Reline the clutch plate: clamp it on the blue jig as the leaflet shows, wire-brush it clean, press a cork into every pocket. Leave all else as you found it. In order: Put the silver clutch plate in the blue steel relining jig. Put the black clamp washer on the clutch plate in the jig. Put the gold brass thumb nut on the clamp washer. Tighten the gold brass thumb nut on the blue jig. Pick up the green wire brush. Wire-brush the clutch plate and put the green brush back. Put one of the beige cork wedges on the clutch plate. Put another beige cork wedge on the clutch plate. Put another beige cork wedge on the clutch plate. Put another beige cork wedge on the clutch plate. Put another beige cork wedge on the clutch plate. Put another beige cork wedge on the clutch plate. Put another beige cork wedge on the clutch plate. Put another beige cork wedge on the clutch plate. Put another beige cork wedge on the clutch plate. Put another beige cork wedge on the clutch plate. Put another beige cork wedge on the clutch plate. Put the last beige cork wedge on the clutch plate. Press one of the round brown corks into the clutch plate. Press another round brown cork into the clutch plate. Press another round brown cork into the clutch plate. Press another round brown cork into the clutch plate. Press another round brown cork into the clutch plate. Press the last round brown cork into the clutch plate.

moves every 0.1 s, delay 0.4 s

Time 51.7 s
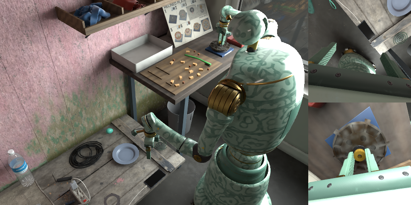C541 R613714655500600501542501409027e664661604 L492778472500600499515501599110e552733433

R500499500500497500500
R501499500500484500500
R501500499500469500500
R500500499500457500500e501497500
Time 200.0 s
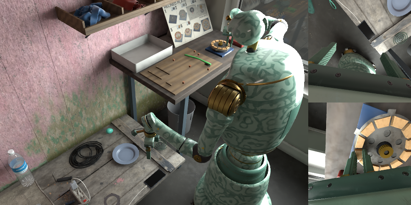C541 R626717651501600501404501528015e676659599 L492778472500600499515501599110e552733433

R498485499
R489479496500500500505
R476479492500502500500
R462486488500504500497
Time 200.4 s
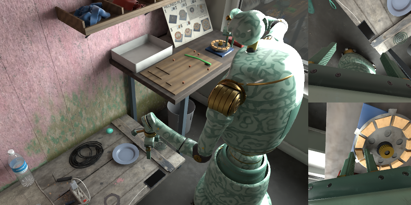C541 R626717651501600500404501528025e676659599 L492778472500600499515501599110e552733433

R451496485500504500500
R445502483500505500500
R443504482500506500500
R444503483500506500500
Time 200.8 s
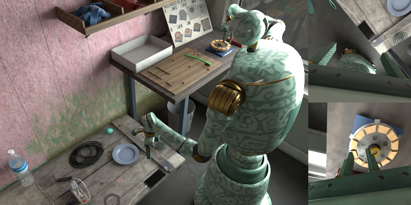C541 R619708648501600501405500530030e673661600 L493778472500600499515501599110e552733433

R447503484500505500500
R454506485500504500500
R463510487500503500500
R474514491500502501500
